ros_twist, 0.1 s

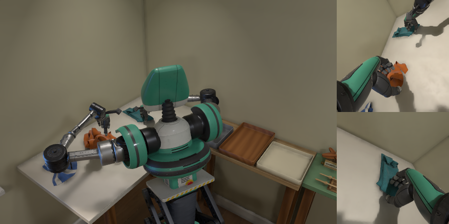R 618 -106 26, 17 -2 -98, 98 -9 18, 36, tips 15 21 124, 21 72 125, 4 73 125, -12 73 121, -28 75 109. L 446 200 134, 0 0 -100, -91 42 0, 54, tips 15 -12 124, 21 -81 125, 4 -82 125, -13 -82 122, -28 -84 109. Base. Camera -921 565 1072, 75 -42 -51, -49 -87 0

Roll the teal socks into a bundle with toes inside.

right_twist: {linear: {x: 0.001, y: 0.000, z: -0.015}, angular: {x: 0.00, y: 0.00, z: 0.00}}
right_gripper: {position: 0.036}
right_thumb: {thumb_x: 0.000, thumb_y: 0.000, thumb_z: 0.000}
right_index: {index_x: 0.000, index_y: 0.000, index_z: 0.000}
right_middle: {middle_x: 0.000, middle_y: 0.000, middle_z: 0.000}
right_ring: {ring_x: 0.000, ring_y: 0.000, ring_z: 0.000}
right_little: {little_x: 0.000, little_y: 0.000, little_z: 0.000}
left_twist: {linear: {x: 0.000, y: 0.000, z: 0.000}, angular: {x: 0.00, y: 0.00, z: 0.00}}
left_gripper: {position: 0.054}
left_thumb: {thumb_x: 0.000, thumb_y: 0.000, thumb_z: 0.000}
left_index: {index_x: 0.000, index_y: 0.000, index_z: 0.000}
left_middle: {middle_x: 0.000, middle_y: 0.000, middle_z: 0.000}
left_ring: {ring_x: 0.000, ring_y: 0.000, ring_z: 0.000}
left_little: {little_x: 0.000, little_y: 0.000, little_z: 0.000}
cmd_vel: {linear: {x: 0.000, y: 0.000}, angular: {z: 0.00}}
